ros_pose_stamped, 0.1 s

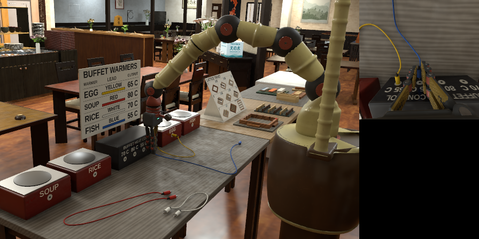R 700 190 57, 0 0 -100, -6 100 0, 12. Base. Camera -243 1490 674, 50 -82 -28, -84 -54 4
pose: {position: {x: 0.7001, y: 0.1901, z: 0.0566}, orientation: {x: 0.028, y: -1.000, z: 0.000, w: 0.000}}
gripper: {position: 0.0122}
base: {forward: 0.0000, left: 0.0000, turn_left: 0.000}

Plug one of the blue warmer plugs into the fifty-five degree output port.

pose: {position: {x: 0.7055, y: 0.1908, z: 0.0576}, orientation: {x: 0.028, y: -1.000, z: 0.000, w: 0.000}}
gripper: {position: 0.0000}
base: {forward: -0.0001, left: 0.0000, turn_left: 0.000}
